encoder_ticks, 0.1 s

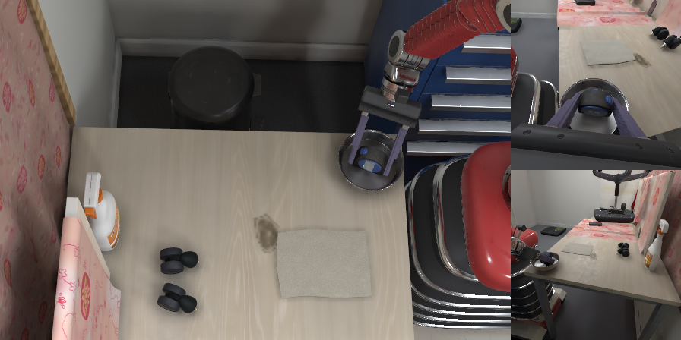R joints 41 29 131 54 55 -158, 388 -78 40, 23 67 -70, 94 -33 0, 72. Camera 723 661 1800, -4 -38 -93, -100 -1 5
2511,2380,3542,2662,2673,255,72

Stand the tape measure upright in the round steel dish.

2510,2381,3542,2662,2672,255,89
